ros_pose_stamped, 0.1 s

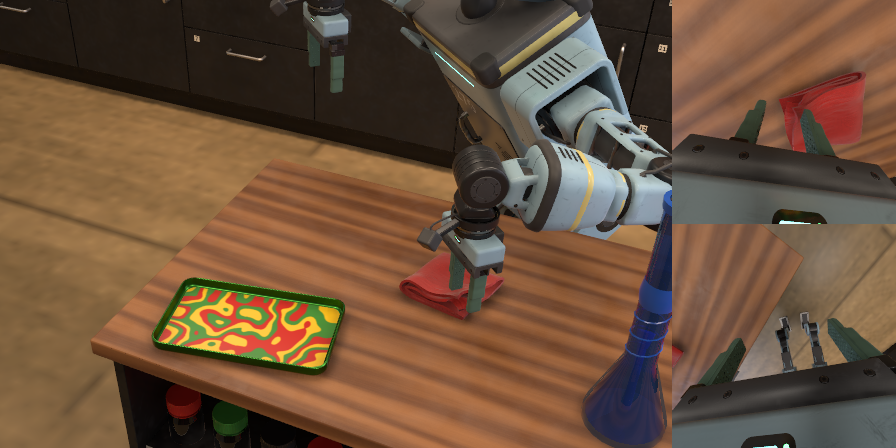R 459 20 205, 0 0 -100, 0 -100 0, 110. L 414 525 52, 1 1 -100, 0 -100 -1, 47. Camera 965 1403 891, -29 -76 -57, -94 35 1
right_pose: {position: {x: 0.4593, y: 0.0196, z: 0.2054}, orientation: {x: -1.000, y: 0.000, z: 0.000, w: 0.000}}
right_gripper: {position: 0.1100}
left_pose: {position: {x: 0.4142, y: 0.5247, z: 0.0524}, orientation: {x: -1.000, y: 0.002, z: -0.006, w: 0.005}}
left_gripper: {position: 0.0474}

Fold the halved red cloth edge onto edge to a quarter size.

right_pose: {position: {x: 0.4594, y: 0.0198, z: 0.2054}, orientation: {x: -1.000, y: 0.000, z: 0.000, w: 0.000}}
left_pose: {position: {x: 0.4147, y: 0.5264, z: 0.0558}, orientation: {x: -1.000, y: 0.002, z: -0.004, w: 0.003}}
left_gripper: {position: 0.0443}
